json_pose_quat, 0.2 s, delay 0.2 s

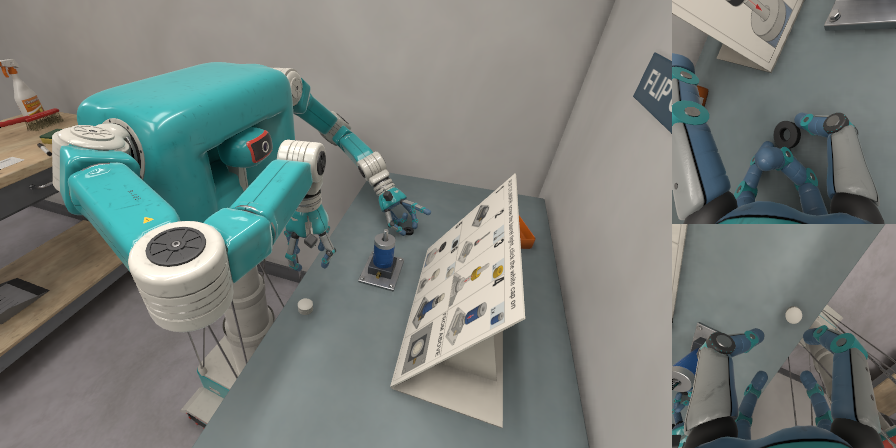R 319 -91 1006, 2 0 -100, -99 17 -1, 60, tips 0 -37 123, 36 0 123, 0 37 123, -37 0 123. L 435 272 872, 69 -30 -66, -38 -92 2, 36, tips 0 25 123, 98 0 106, 0 -25 123, 17 0 79. Base. Camera 611 -556 1481, -36 73 -58, 90 44 0
{"right": {"position": [0.319, -0.091, 1.006], "rotation": [0.007, -0.644, 0.765, -0.004], "gripper": 0.060, "thumb": [0.000, -0.037, 0.123], "index": [0.036, 0.000, 0.123], "middle": [0.000, 0.037, 0.123], "ring": [-0.037, 0.000, 0.123]}, "left": {"position": [0.435, 0.272, 0.872], "rotation": [0.088, 0.894, -0.172, 0.404], "gripper": 0.036, "thumb": [0.000, 0.025, 0.123], "index": [0.098, 0.000, 0.106], "middle": [0.000, -0.025, 0.123], "ring": [0.017, 0.000, 0.079]}, "base": [0.000, 0.000, 0.000]}

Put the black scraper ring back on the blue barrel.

{"right": {"position": [0.308, -0.110, 0.936], "rotation": [0.003, -0.669, 0.743, -0.003], "gripper": 0.061, "thumb": [0.000, -0.038, 0.123], "index": [0.037, 0.000, 0.123]}, "left": {"gripper": 0.037, "ring": [0.017, 0.000, 0.080]}}
